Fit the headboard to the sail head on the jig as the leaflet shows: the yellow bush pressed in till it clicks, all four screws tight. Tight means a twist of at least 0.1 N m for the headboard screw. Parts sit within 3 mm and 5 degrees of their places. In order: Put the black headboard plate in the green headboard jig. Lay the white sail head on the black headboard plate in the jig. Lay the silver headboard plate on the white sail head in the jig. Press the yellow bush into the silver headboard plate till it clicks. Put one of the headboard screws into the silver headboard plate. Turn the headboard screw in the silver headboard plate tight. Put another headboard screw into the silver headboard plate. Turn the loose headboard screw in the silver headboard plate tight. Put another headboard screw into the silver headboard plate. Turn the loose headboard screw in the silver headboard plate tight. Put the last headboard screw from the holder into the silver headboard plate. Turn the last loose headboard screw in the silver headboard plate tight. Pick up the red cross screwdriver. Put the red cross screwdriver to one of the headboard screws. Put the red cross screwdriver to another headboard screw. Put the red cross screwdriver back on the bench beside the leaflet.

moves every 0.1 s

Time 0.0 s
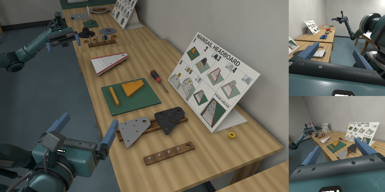C539 R468590338524506597597496476110e409646285 L415605455537507407408515464110e333639486

hold
B503502499
B510506495
B520512490
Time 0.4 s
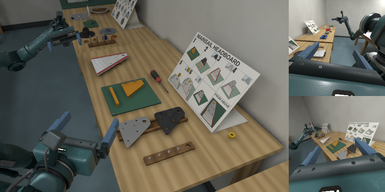C539 R469590339525506597597496475110e409646286 L417604457536507407407515465110e335639488

B530519485
B539524480
B545527477
B551530475
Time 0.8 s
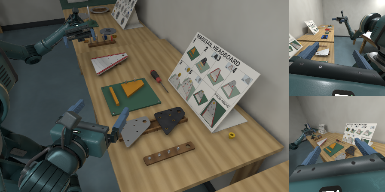C539 R475590351531506595595496469110e412646300 L431605471530507405405515471110e349639505

B554532473
B555533472
B554533473
B552531474
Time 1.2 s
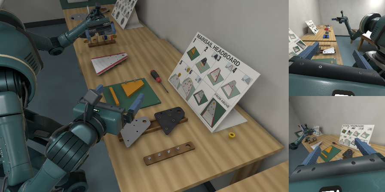C539 R485590365539506592592496461110e417646320 L451605489522507403403515479110e372639530

B547528476
B541525479
B533521483
B525515487
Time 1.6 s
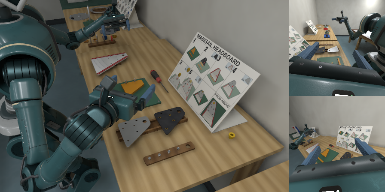C539 R492590375544507589590496456110e422646334 L466605501516507402402515485110e391639547

B515509492
hold
hold
hold
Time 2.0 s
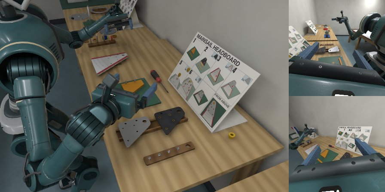C539 R493590376545506589589496455110e423646337 L468605502515507401402515486110e395639550

hold
hold
hold
hold
R505506507499501501500 L499502504502496503500
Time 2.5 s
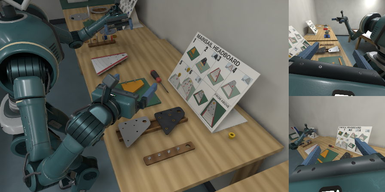C539 R493590376545506589589496455110e423646337 L468605502515507401402515486110e395639550

R510512514498503502500 L499505508503492506500
R514518522496505504500 L498509513505489508500
R519524528495506505500 L497511517506485510500
R524529533494507505500 L496513520508482513500
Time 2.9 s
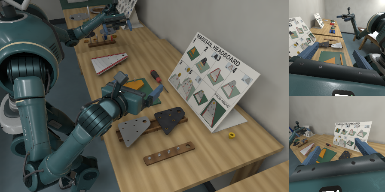C539 R499598385550514585586498450110e422647338 L467608507530517406405505470110e386637555

R526533537494508506500 L495515523509480515500
R527535539494509507500 L495516525509478516500
R528535540493509507500 L494516526509478516500
R528535540493509506500e521493500 L493516526510478516500
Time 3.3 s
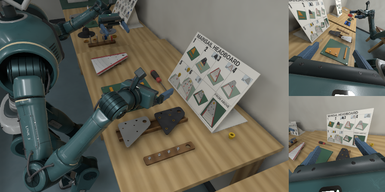C539 R511613402558528577580501439110e425645336 L464615518552538423420489441110e370630564

R528535539493510506500e527496506 L493516526509478516500
R528535539493510507500e532499514 L493516527508477515500
R528535539493509507500e534505523 L492516528508476513500
R526532536494508506500e532510531 L492514528507475509500
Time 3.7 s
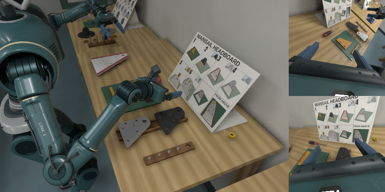C539 R523629420564541565570501429110e438645343 L461622530563560451449484415110e358619569

R523529533494508506500 L493513528505473505500
R520525528495507505500 L493513528505472504500
R517520523496506504500 L492513528505472504500
R513516517497504503500 L491513527505472503500e487489500
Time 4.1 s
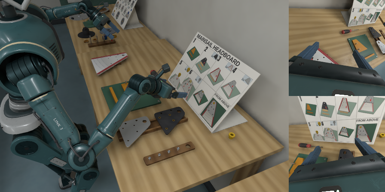C539 R532640433567551554563500422110e448649357 L458628542572568485489489401110e348610570

R508511511497503503500 L491513527504472502500
R503506504496502505500 L491512527504473502500
R500502498494501508500 L491510525504475503500
R499501494491500512500 L492509520503479502500
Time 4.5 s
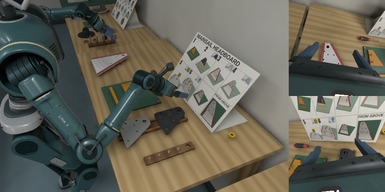C539 R534643435564559549561500420110e453648361 L454633554569570518529496405110e347610570

R498501491488499516500 L493507516503483502500
R496501489485499520500 L495506512502488502500
R495500488483500522500 L497504509502491501500
R494499488483500523500 L498502505
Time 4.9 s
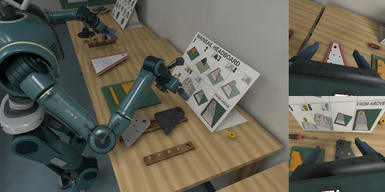C539 R532643431543584533561500421110e465638366 L451636559562570534548500412110e350615569

R494498488483500523500e530463511 L499501501
R494499488484499521500e526460505
R495501488486500518500e520466506
R496507491489500515500e513477507
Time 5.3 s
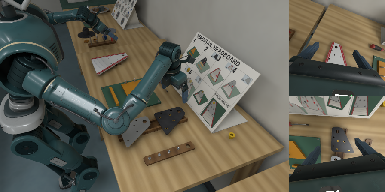C539 R530643426514598511561500421110e476623370 L451636560562570535549500413110e350615569

R497514493491500512500e508484505
R498523495493500508500e504490501
R499528497496500505500e501494496
R499525499e500497495
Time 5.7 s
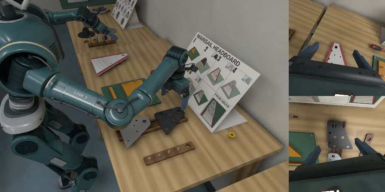C539 R529652423501600500561500421110e478618370 L451636560562570535549500413110e350615569

R500518500500500501500e499500496
R500510500
hold
hold
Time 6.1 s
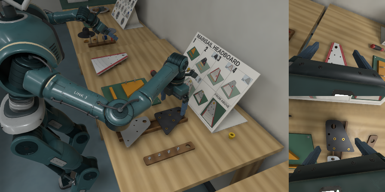C539 R529657423500600500561500421110e478618369 L451636560562570535549500413110e350615569

hold
R500509500
R500518500500500499500
R500524501 L500500500
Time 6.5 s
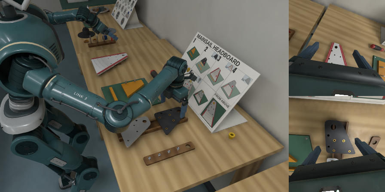C539 R529662423501600500561500421110e477619369 L451636560562570535549500413110e350615569

R500525501500501499500
R500522500
R499518500
R500514500
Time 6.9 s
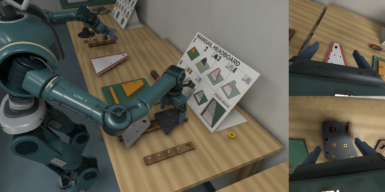C539 R529671423501600500561499421110e476623369 L451636560562570535549500413110e350615569

R500512500
R500506500
hold
hold
R500500500500500500478
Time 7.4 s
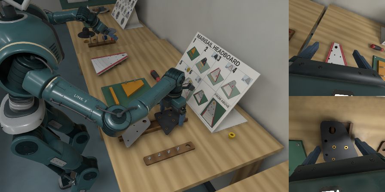C539 R529674423501600500561499421110e476624369 L451636560562570535549500413110e350615569

hold
hold
hold
hold
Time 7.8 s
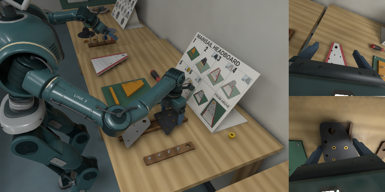C539 R529674423501600500561499421097e476624369 L451636560562570535549500413110e350615569

hold
R500491500
R500480500
R499472501
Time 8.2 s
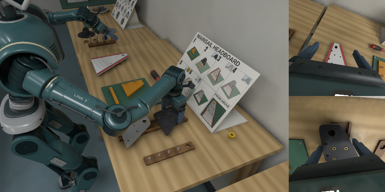C539 R529670423501600500561499421093e476622369 L451636560562570535549500413110e350615569

R496471504
R490476513
R482485522
R474494532
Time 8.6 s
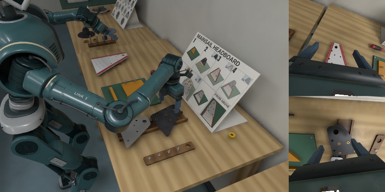C539 R524660429502600500561499421088e478620370 L451636560562570535549500413110e350615569

R506503493
hold
hold
hold
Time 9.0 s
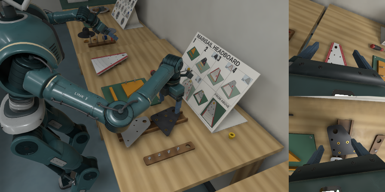C539 R526661427501600500561500421088e478619370 L451636559562570535549500413110e350615569

hold
R500503496500497500522
R499505493500494500500
R498507493500491500500
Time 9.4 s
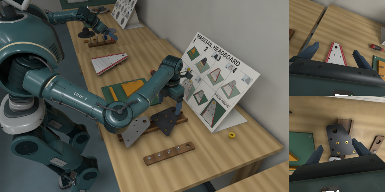C539 R525662426501600500564499423098e477620368 L451636560562570535549500413110e350615569

R498507492500490501500
R498507492500492501500
R498505495500494500500
R499503498
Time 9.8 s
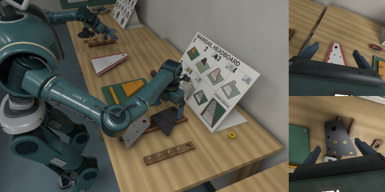C539 R524664423500600500573500432110e476620366 L451636560562570535549500413110e350615569

R500501499
hold
hold
R500507499
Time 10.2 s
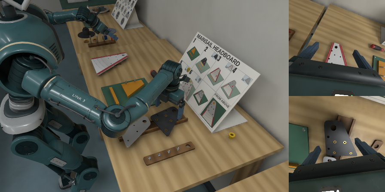C539 R524665423501600500574500432110e476620365 L451636560562570535549500413110e350615569

R501514498499500500500
R501516499
R500514500
R499513500
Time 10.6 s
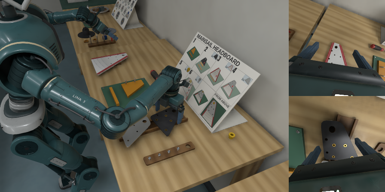C539 R525672422500600499574499433110e475622366 L451636560562570535549500413110e350615569

R500511500
R500506500
R500502500
hold
R500500500500500500478
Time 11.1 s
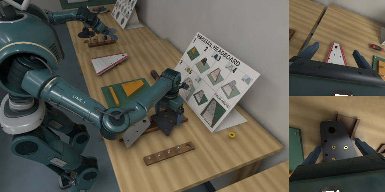C539 R525674422501600499574499433110e475623366 L451636560562570535549500413110e350615569

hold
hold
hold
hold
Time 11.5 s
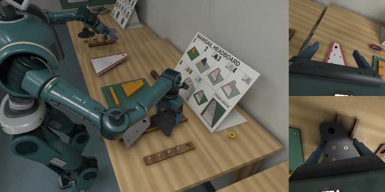C539 R525674422501600499574499432097e475623366 L451636560562570535549500413110e350615569

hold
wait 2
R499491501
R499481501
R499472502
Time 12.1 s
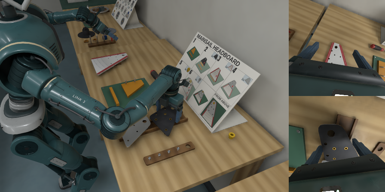C539 R524669422501600499574499433096e475622365 L451636560562570535549500413110e350615569

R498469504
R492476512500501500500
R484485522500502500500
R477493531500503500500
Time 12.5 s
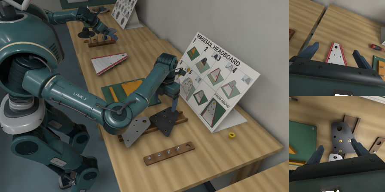C539 R519659429501600500572499431088e477619367 L451636560562570535549500413110e350615569

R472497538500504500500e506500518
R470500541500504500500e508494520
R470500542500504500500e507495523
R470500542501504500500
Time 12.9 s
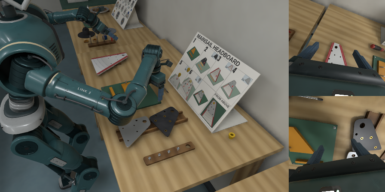C539 R506659447502600499568498426088e480618376 L451636560562570535549500413110e350615569

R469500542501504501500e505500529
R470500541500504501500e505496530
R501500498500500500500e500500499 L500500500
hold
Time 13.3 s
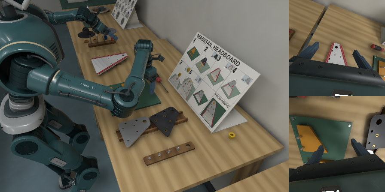C539 R501659454502600499565498424088e481618385 L451636560562570535549500413110e350615569

hold
hold
hold
R507501491500498500522
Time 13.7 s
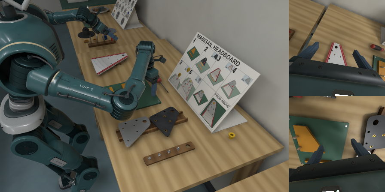C539 R501659454501600500566499425088e481619382 L451636560562570535549500413110e350615569

R514502480500497500500
R520502470500496500500
R525503463500495500500
R528503459500494501500
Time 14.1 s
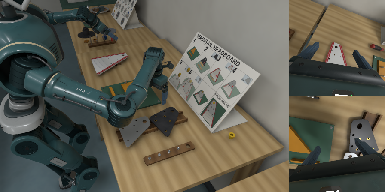C539 R511660439501600500571499430110e480617373 L451636560562570535549500413110e350615569

R528504458500494501500
R526504462500494500500
R522505468500495500500
R515508478500497500500
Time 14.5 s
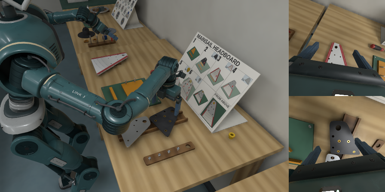C539 R522662424500600500577500436110e477615364 L451636560562570535549500413110e350615569

R508510487500498500500
R504507494
hold
R500500500
hold
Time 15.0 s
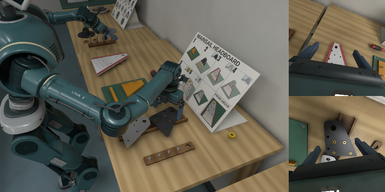C539 R523665422500600500578500437110e477615362 L451636560562570535549500413110e350615569

R500501500
R500508499499501499500
R500515498
R500516499
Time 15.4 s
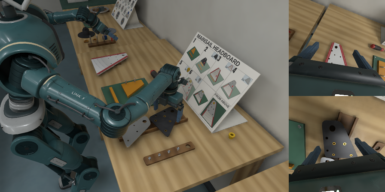C539 R523669421501600499577499436110e476616362 L451636560562570535549500413110e350615569

R501515499
R500514500
R500513500
R500508500
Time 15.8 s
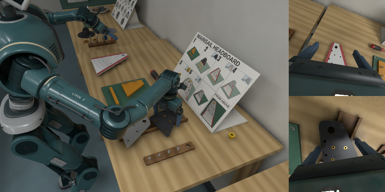C539 R523675421501600499577499436110e476618363 L451636560562570535549500413110e350615569

R500503500
R502500499
R503500498
hold
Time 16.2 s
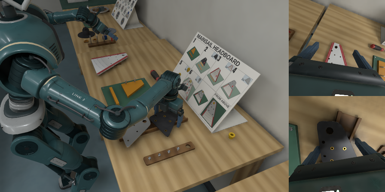C539 R524675420501600499577499436110e476618363 L451636560562570535549500413110e350615569

R501500499
R500499500500500500495
hold
R500500500
hold
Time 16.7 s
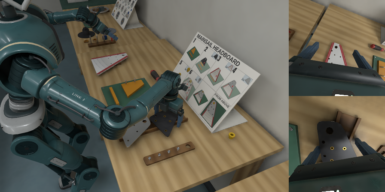C539 R524675420501600499577499436110e476618363 L451636560562570535549500413110e350615569

hold
R500500500500500500495
hold
R500500500500500500495
